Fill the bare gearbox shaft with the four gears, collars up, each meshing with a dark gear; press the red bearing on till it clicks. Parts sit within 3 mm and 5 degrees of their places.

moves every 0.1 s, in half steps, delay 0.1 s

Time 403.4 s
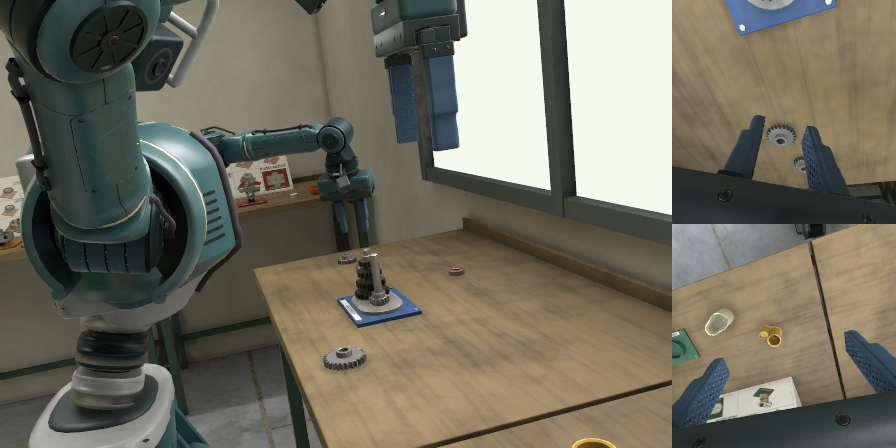C511 R520514392500600499484501599110e465480345 L499575585507597524403501525037e424522594

L480536602495502502500
L483538601495502502500
L485536602496502500500
L485536602496502500500
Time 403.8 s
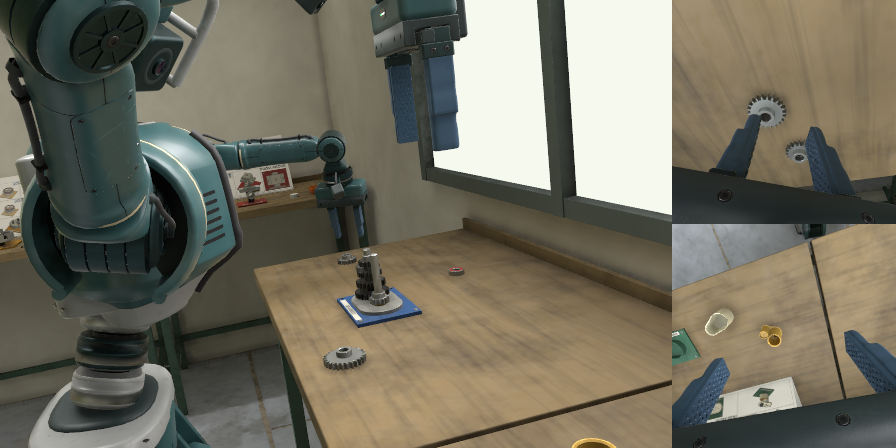C511 R520514392500600499484501599110e465480345 L495582608505598519404500526044e417524594

L484536598495502502500
L487534592495502502500
Re500500500 L492524570496502500500e528492501
L497514547
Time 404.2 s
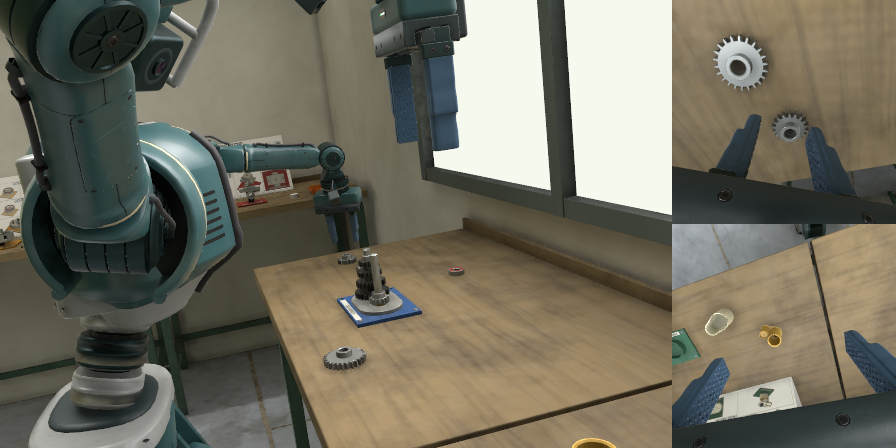C511 R520514392500600499484501599110e465480345 L492590629504599515404500528044e420525594

L501504524
hold
hold
hold
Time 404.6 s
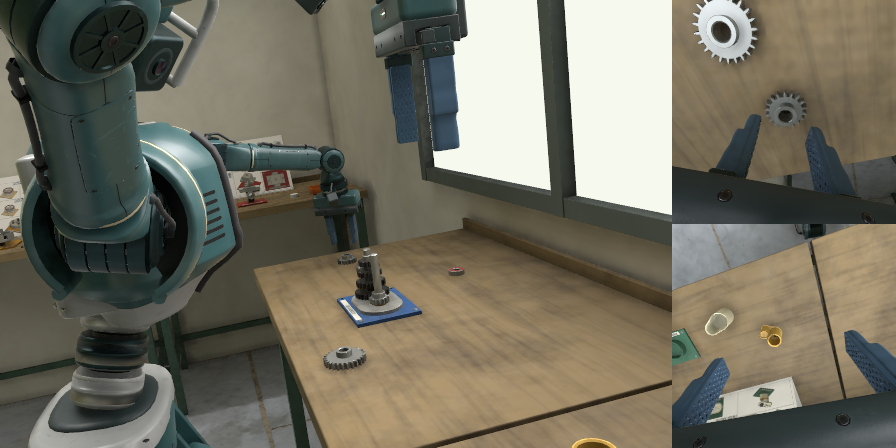C511 R520514392500600499484501599110e465480345 L491592636504599514404500528044e423524594

hold
L501508503
L500518504500500500496
L500532504
L498540504500500500496
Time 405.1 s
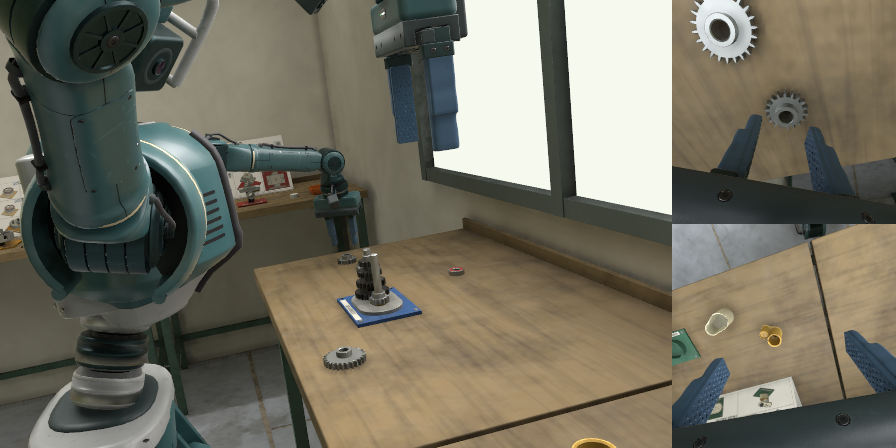C511 R520514392500600499484501599110e465480345 L491594636505599514404501528040e424524594

L498536506
L498524504
L502512501
hold
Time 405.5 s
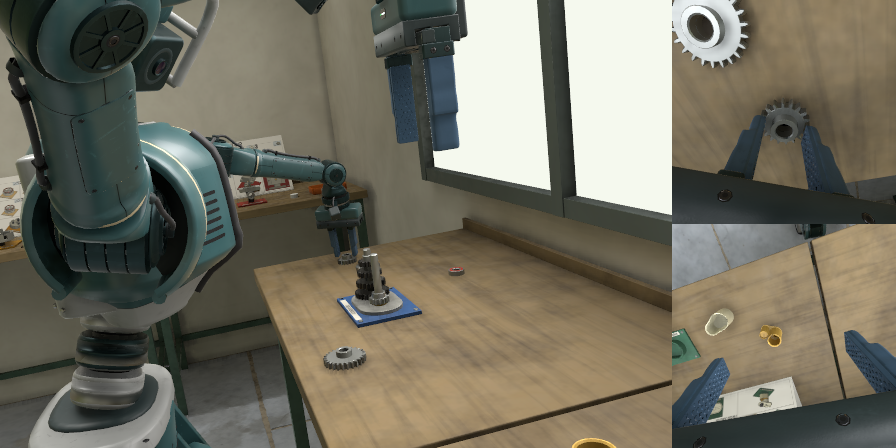C511 R520514392500600499484501599110e465480345 L491601637505599514404500528036e426525594

L500500500
L500500500500500500464
hold
L500500500
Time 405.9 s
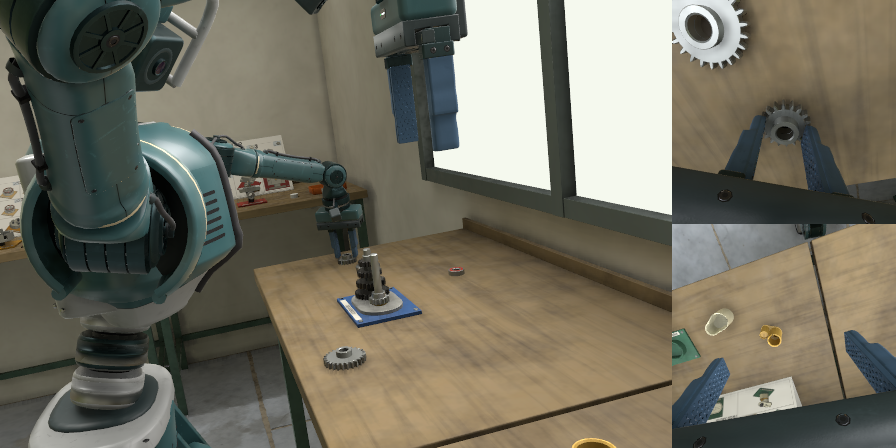C511 R520514392500600499484501599110e465480345 L491602637505599514404501528031e427525594

hold
hold
hold
L499484497
L501464492
